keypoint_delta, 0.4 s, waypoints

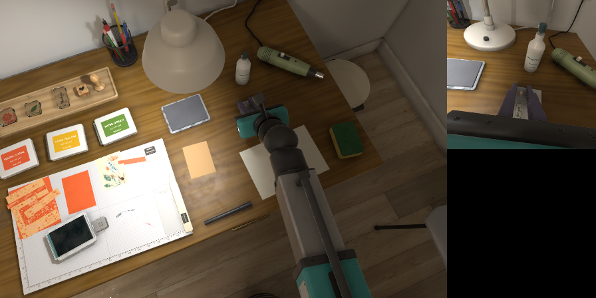R 72 882 454, -23 68 70, 95 0 31, 23. Camera 900, 1 94 33, 100 -1 0

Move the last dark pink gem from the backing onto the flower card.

R500502500513499504487499496
